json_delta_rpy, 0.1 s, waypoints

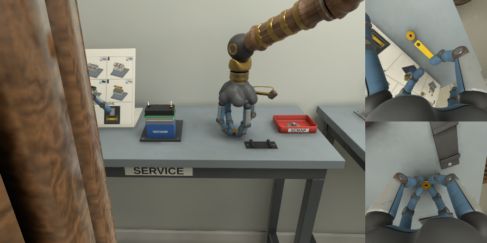R 614 -470 20, 0 0 -100, -29 96 0, 21, tips 0 -20 177, 21 0 178, 0 21 177, -20 -1 178. L 678 106 81, 0 0 -100, -100 3 0, 26, tips 0 25 161, 144 0 159, 0 -20 160, -140 0 163. Base. Camera -231 -221 465, 90 -7 -43, -9 -100 -2

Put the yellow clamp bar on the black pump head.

{"right": {"position": {"x": -0.1, "y": 0.4, "z": -0.2}, "grip": 0.04, "thumb": {"thumb_x": 0.0, "thumb_y": 17.8, "thumb_z": -10.3}, "index": {"index_x": -25.9, "index_y": -1.1, "index_z": -15.8}, "middle": {"middle_x": 0.0, "middle_y": -25.0, "middle_z": -15.4}, "ring": {"ring_x": 26.8, "ring_y": 0.2, "ring_z": -16.5}}, "left": {"position": {"x": -0.5, "y": -0.1, "z": -7.5}, "rotation": {"roll": 0.1, "pitch": -0.1, "yaw": -0.5}, "grip": 0.16, "thumb": {"thumb_x": 0.0, "thumb_y": 0.5, "thumb_z": 1.9}, "index": {"index_x": 2.2, "index_y": 0.9, "index_z": -1.8}, "middle": {"middle_x": 0.0, "middle_y": -5.4, "middle_z": 2.5}, "ring": {"ring_x": -4.2, "ring_y": 0.0, "ring_z": -4.1}}, "base": {"forward": -0.1, "left": -0.4, "turn_left": 0.0}}
